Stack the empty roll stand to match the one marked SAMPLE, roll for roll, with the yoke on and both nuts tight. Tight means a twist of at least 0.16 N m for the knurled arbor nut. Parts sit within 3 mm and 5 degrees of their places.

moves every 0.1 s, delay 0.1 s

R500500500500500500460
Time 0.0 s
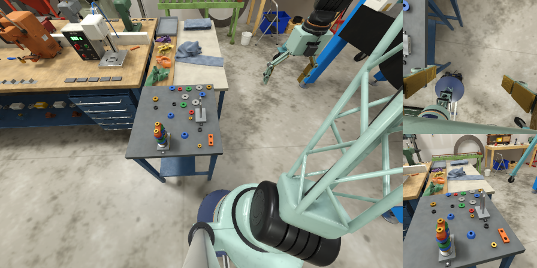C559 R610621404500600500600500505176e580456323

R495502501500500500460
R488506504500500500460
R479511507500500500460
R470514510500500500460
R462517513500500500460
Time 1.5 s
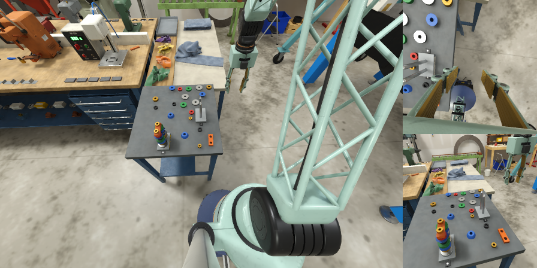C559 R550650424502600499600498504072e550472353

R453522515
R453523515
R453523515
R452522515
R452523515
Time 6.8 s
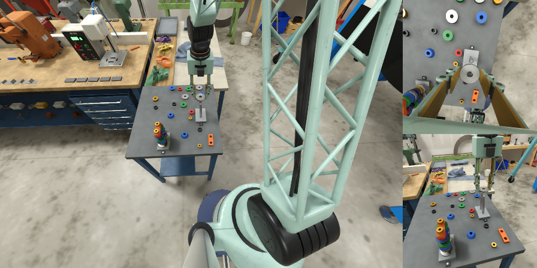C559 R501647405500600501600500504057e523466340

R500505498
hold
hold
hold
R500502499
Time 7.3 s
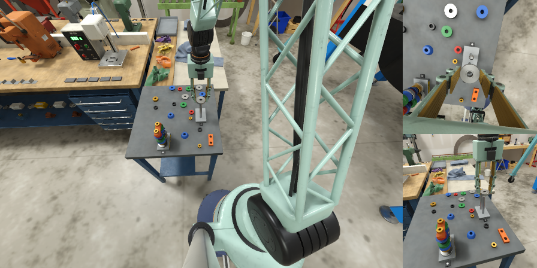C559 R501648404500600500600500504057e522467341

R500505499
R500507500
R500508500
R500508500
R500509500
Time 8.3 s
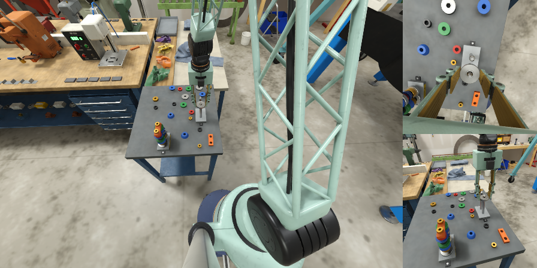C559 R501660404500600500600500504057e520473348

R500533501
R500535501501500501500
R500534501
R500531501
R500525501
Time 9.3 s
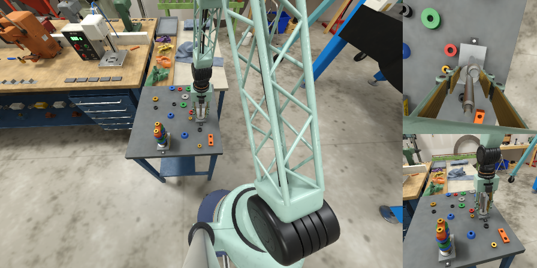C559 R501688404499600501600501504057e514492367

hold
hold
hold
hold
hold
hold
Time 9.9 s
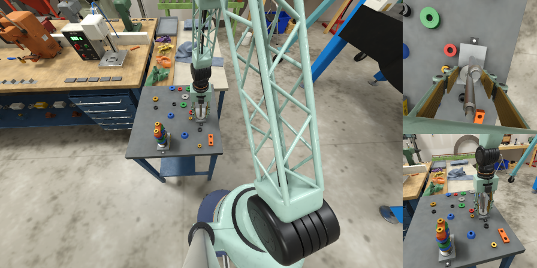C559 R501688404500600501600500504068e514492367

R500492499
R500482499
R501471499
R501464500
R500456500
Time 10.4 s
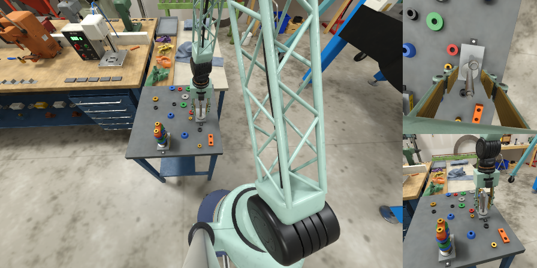C559 R501677404500600501600500504068e516483359

R500453500
R500458500
R500466500
R500478496
R500490491
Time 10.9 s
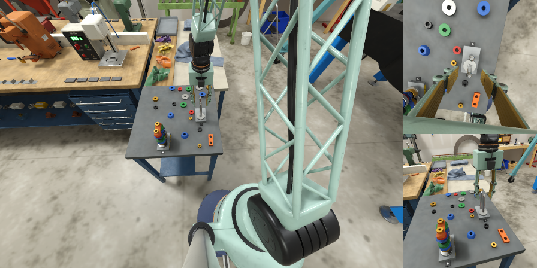C559 R501657404500600501600500504068e521471347

R499506485
R498519478
R498529472
R498534467
R498536468
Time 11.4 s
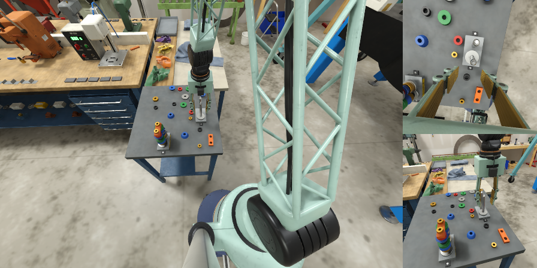C559 R500665392500600501600500504068e518472346

R498534472499499500500
R499529478
R499524485499500500478
R500517491
R500511496
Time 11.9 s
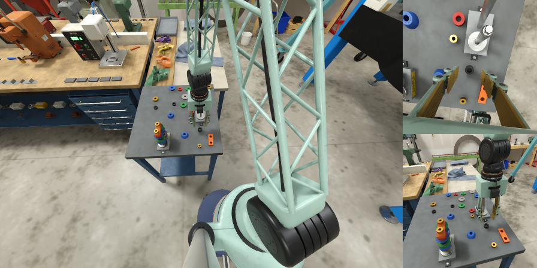C559 R499681380500600500600500505068e510481354

R500505499
hold
hold
hold
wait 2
R500509499
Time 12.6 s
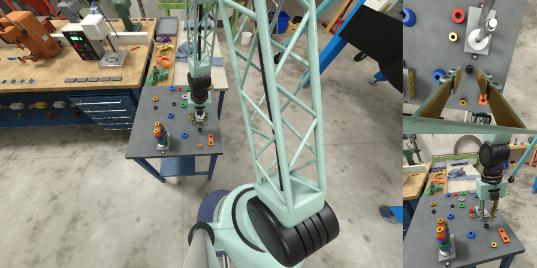C559 R499683379500600500600500504046e509483357

R500517499
R500520501
R500517500
R500513500
R500509500
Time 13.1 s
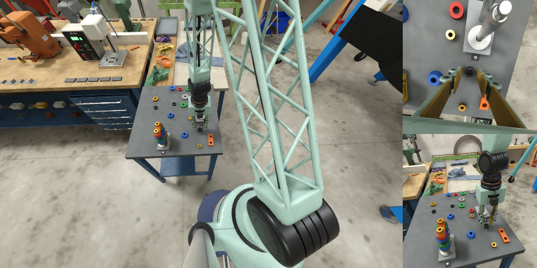C559 R499691379500600499600500505046e506490362

R500505500
hold
hold
hold
hold
R500500500500500500476
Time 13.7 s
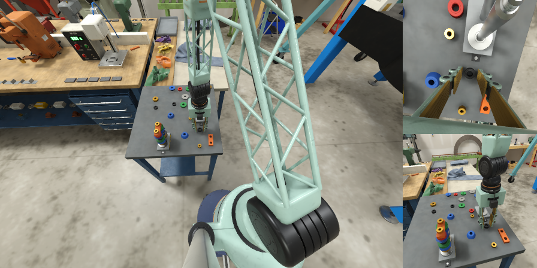C559 R499694379500600500600500505046e506492364

hold
hold
hold
hold
hold
hold
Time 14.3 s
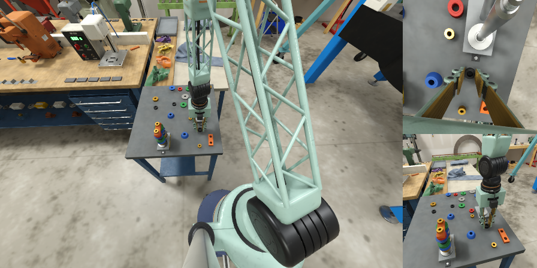C559 R499694379500600500600500505031e506492364

hold
R500492500
R500482500
R500470500
R500462501500500500500
R501454503
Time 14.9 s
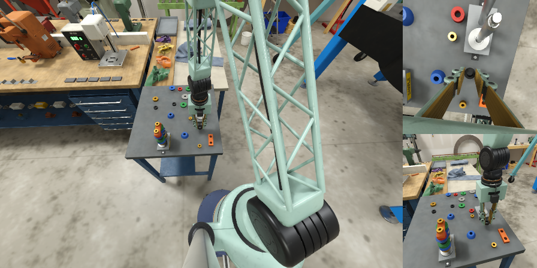C559 R499684379500600501600500505031e508486359

R502450506
R501449511
R500450517
R500454524
R501458531
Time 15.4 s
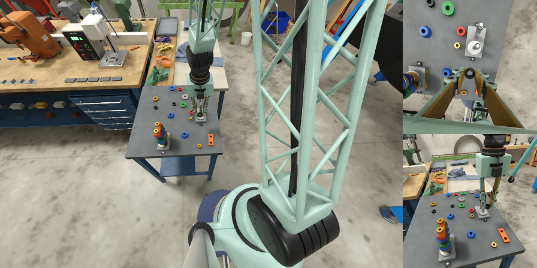C559 R500656385500600501600500505031e518467339

R501466538
R500475543
R499489543
R500502539
R501511532
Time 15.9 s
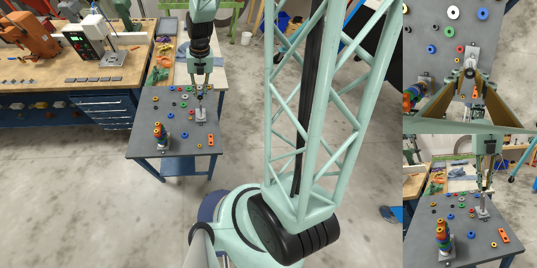C559 R500643406500600498600500505031e523464337

R501512523
R501511514
R501509507
R500506502
hold
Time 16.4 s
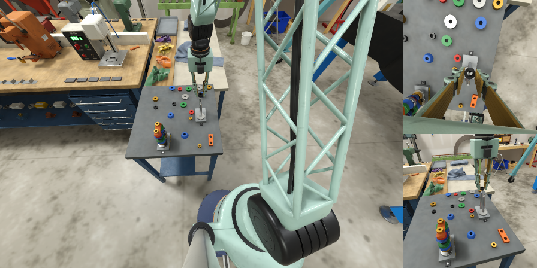C559 R500648415500600500600500505031e523471346

R500500500
hold
hold
R500503500
R500506500
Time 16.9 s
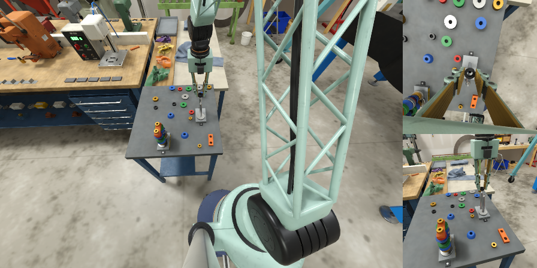C559 R500649416500600500600500505031e522471347

R500508500
R501508500
R501509500
R500510500
R500512500
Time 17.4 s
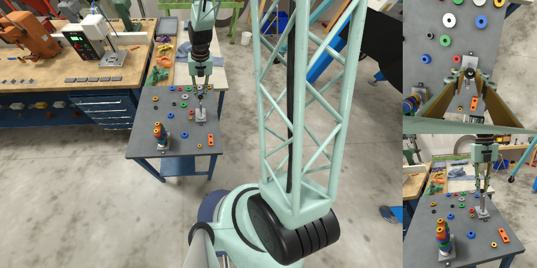C559 R501653416500600500600500504031e522473349

R500514500
R500520501
R500526500
R500532501
R500534501
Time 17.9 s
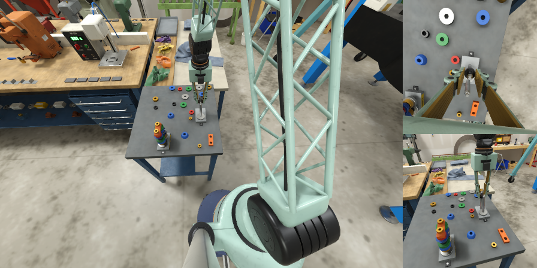C559 R500667415500600500600500505031e519481358

R500534501
R500534500
R500532500
R500527500
R500520500
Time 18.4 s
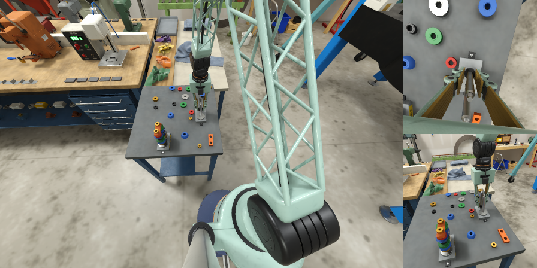C559 R500685415500600500600500505031e515493368

R500513500
R500507500
R500503500500500500515
R500501500500500500510
hold
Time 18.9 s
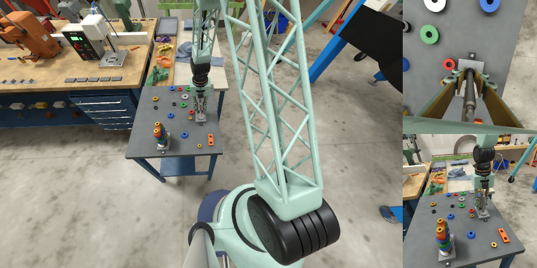C559 R500688415500600500600500505031e515496371

hold
R501500500
hold
hold
hold
R499491500
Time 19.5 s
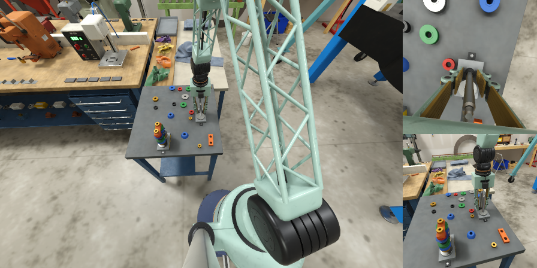C559 R501689416500600500600500504041e515496371

R499481500
R500469500
R500461500
R500452500
R500447500
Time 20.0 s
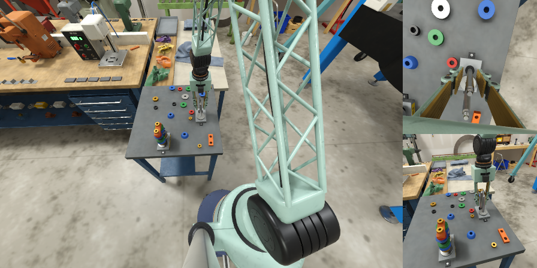C559 R500673415500600501600500505041e518483359

R500448500
R497451501
R487459506
R477468512
R468485516
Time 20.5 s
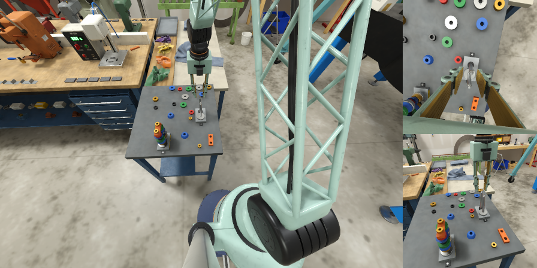C559 R498649417500600501600500505041e521471347

R462501517
R459517519
R458528519
R459534519
R460537520
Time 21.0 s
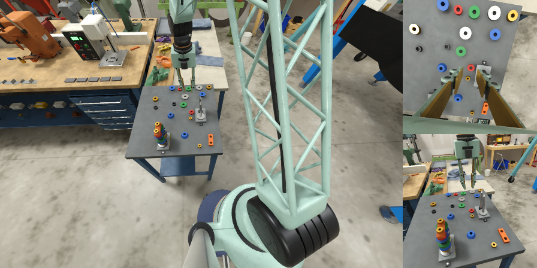C559 R476652427501600499600499504041e506483355

R461538519
R462538518
R464537517
R468535515502500502505
R475531511
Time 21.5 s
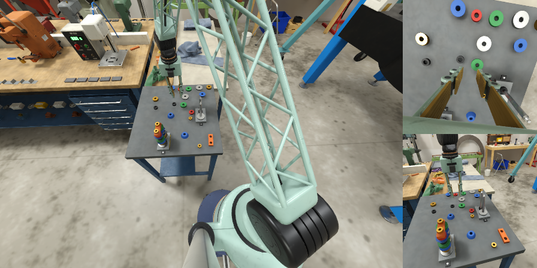C559 R456672437502600498600498504041e491504367

R482526507
R490519504
R496514502
R498507501
hold
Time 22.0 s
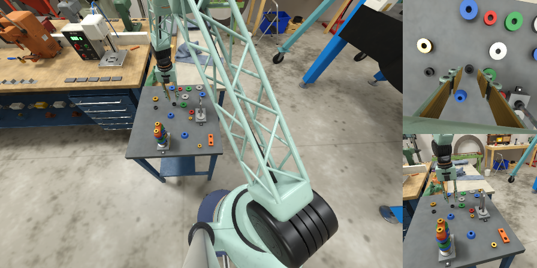C559 R449683440501600499600499504046e487511371

hold
hold
R500509500
R501518500
R500521500
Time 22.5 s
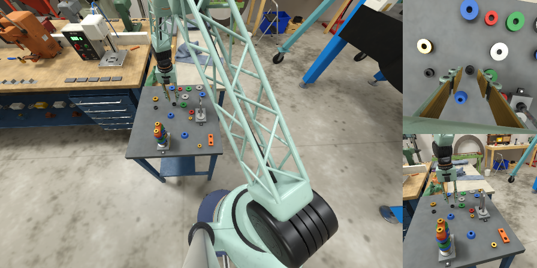C559 R449684440500600500600500504046e487512371

R500518499
R500514499
R500510500
R500504500
R500501500
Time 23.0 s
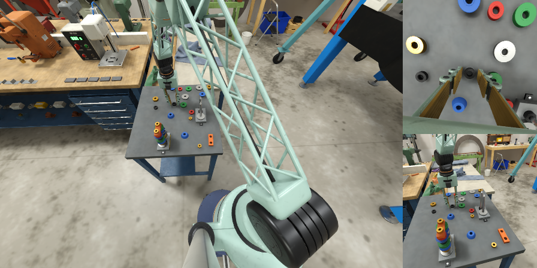C559 R449694440500600500600500504046e485518374

R500501500
R500500500500500500476
R500500500
hold
hold
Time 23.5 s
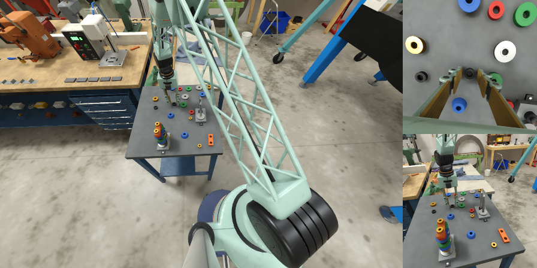C559 R449694440500600500600500504043e485518374

hold
hold
hold
hold
R502492499
R505484497
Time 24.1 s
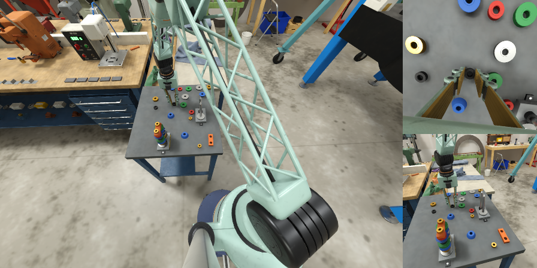C559 R449693439500600500600500504031e485517374

R511474492
R518470488
R525465483
R529461480
R531460479
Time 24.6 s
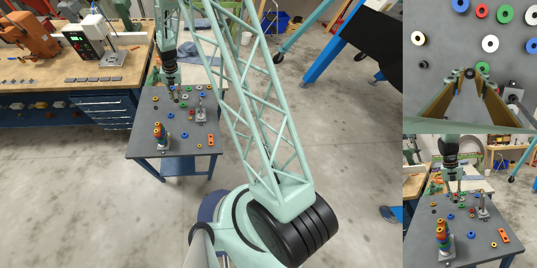C559 R458678433499600502600501504031e492503367

R531461480
R531462480
R531462479
R532462478
R533464478
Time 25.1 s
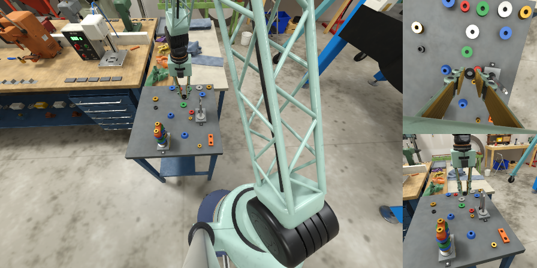C559 R475656421499600502600501504031e506482354

R534468477
R535474477
R534486477
R531498479
R525508484
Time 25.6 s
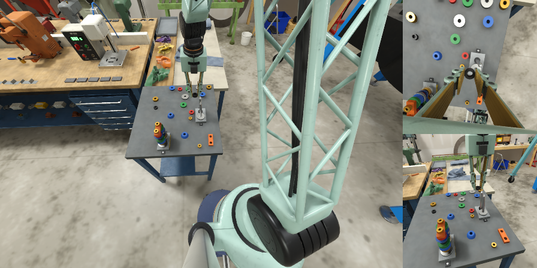C559 R494643409499600502600501504031e519467340

R519512488
R511511493
R505508497
R501505499
hold
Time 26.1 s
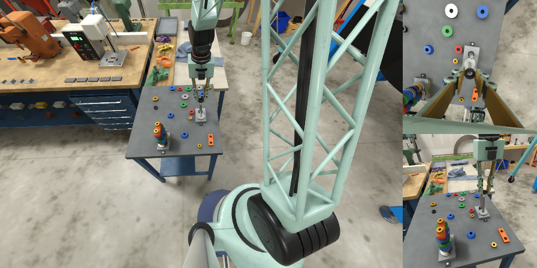C559 R501648404500600500600500504031e523466340

hold
hold
R500503500
R499506501
R499508501
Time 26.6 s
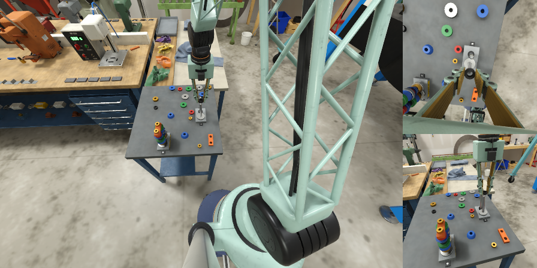C559 R501649404500600500600500504031e522467341

R500508500
R500508500
R500509500
R500510500
R500512500
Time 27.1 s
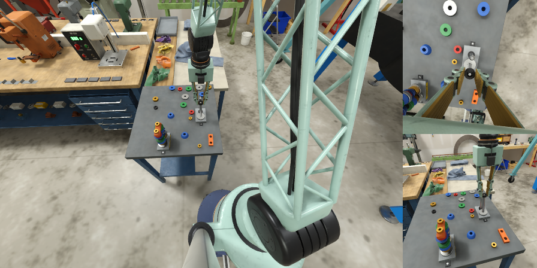C559 R501654404500600500600500504031e521469344

R500516501
R500522501
R500529501
R499532501
R499533501
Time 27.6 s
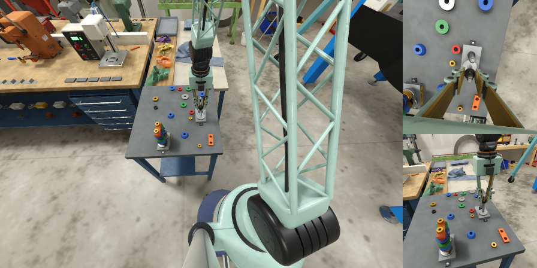C559 R501667404500600500600500504031e519476352

R499532501
R499530502
R500525501502500501500
R500517501
R500512501
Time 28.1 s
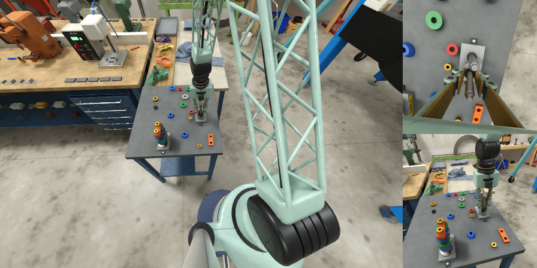C559 R501683404500600501600500504031e515488364

R499506501
R499502501500500500514
R499501501501500500510
hold
R500501500
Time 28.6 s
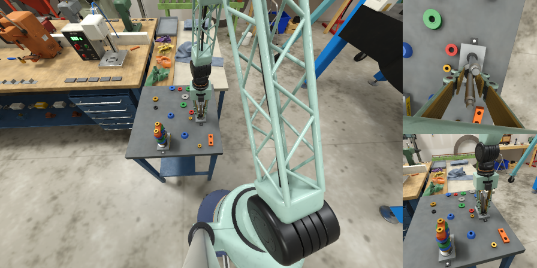C559 R501685404500600500600500504041e514490365

hold
hold
hold
R500492500
R500483500
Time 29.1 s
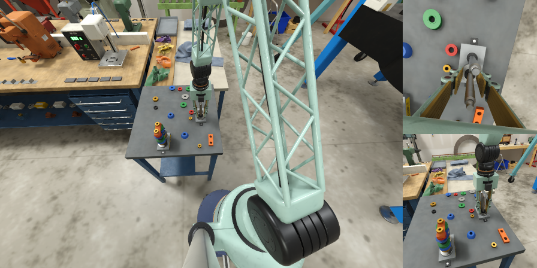C559 R501684404500600500600500504041e514489364

R500473499
R500465500
R501457500
R501452500
R500452501
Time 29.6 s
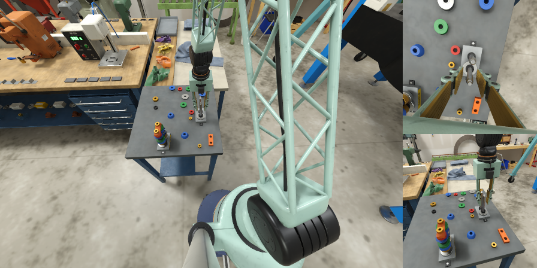C559 R501663404500600501600500504041e519475350

R498455503
R493462512
R487470522
R482483530
R480495535
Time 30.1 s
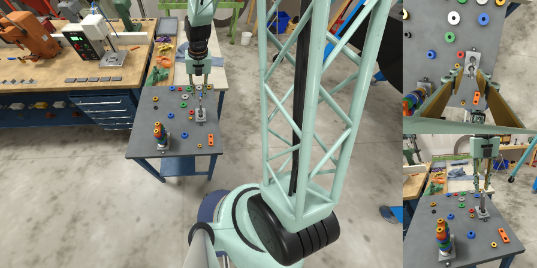C559 R497645411500600501600500504041e522467341

R478509539
R477520541
R478527540
R479531537
R479532536
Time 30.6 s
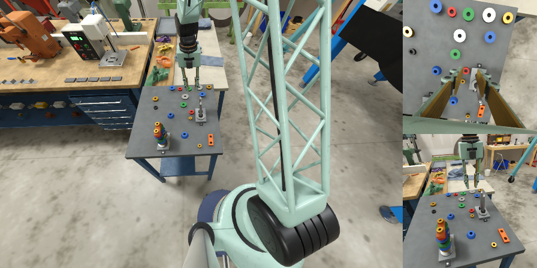C559 R485653432501600498600499504041e514480355

R479533537
R480534537
R480535536
R482533531
R484530527503500501531
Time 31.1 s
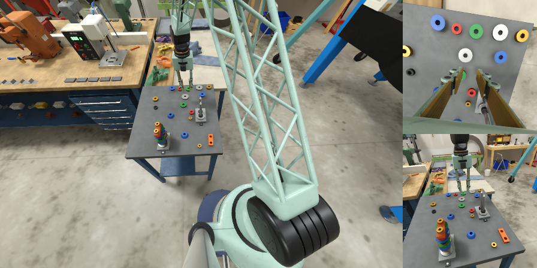C559 R474672453501600498600499504041e504506375

R488526521
R492523515
R496518508
R498512504
R499506502
